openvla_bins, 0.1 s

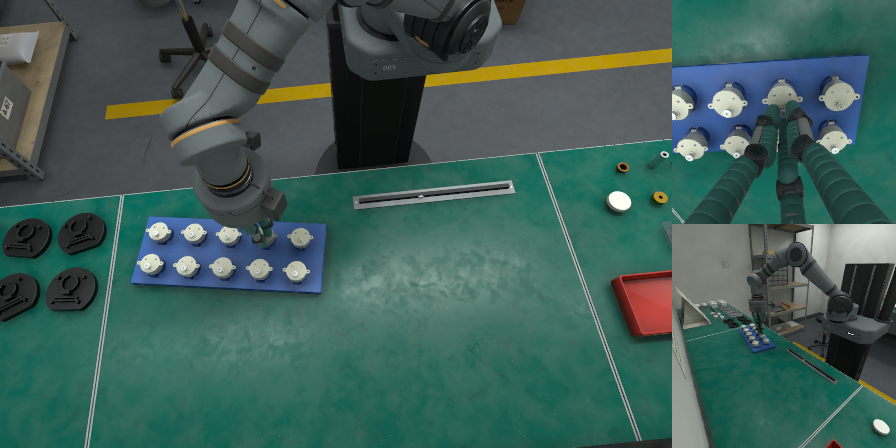R -131 19 722, 5 41 91, 81 -54 21, 9. Base. Camera 1528, -4 -41 -91

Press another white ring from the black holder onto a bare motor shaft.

128 128 128 128 128 128 13 128 128 128
